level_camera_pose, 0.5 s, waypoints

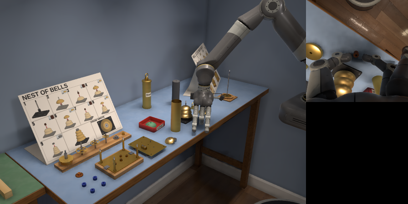R 254 686 1364, 0 100 0, -21 0 -98, 27, tips 0 -27 158, 30 124 157, 0 24 160, -30 125 157. Camera 701, 0 39 92, 100 0 0
R564671591500600500479500402027t500500500i500500500m500500500r500500500

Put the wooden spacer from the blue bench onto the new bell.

R564674591500600500479500402022t500503500m500496500
